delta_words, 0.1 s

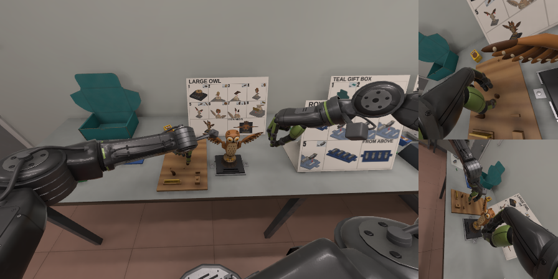R 199 315 329, -15 98 9, -83 -18 53, 0, tips 15 42 124, 23 50 125, 7 49 125, -10 43 56, -22 41 51. L -97 489 421, 1 100 0, 39 0 -92, 27, tips 15 -26 125, 24 -67 125, 6 -67 125, -10 -40 66, -22 -39 60. Base. Camera 552, 0 68 74, 100 0 0

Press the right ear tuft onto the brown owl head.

R right 0t501509497i499495498m499496498r500500500l501500501 L right 1 down 18 cw 1 close 1t500499500i500500500m500501500r500500500l501500500 B500500500
